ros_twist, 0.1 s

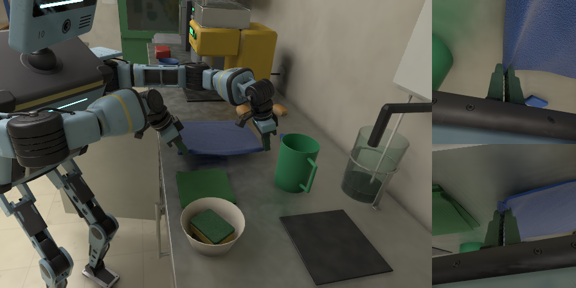R 459 215 48, 33 43 -84, -80 60 0, 4. L 671 414 47, 21 18 -96, -69 73 -1, 4. Camera 944 -434 568, -42 74 -52, 85 53 8

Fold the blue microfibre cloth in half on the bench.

right_twist: {linear: {x: 0.023, y: -0.021, z: 0.157}, angular: {x: 0.00, y: 0.00, z: 0.00}}
right_gripper: {position: 0.000}
left_twist: {linear: {x: 0.016, y: -0.020, z: 0.158}, angular: {x: 0.17, y: -0.16, z: -0.03}}
left_gripper: {position: 0.000}
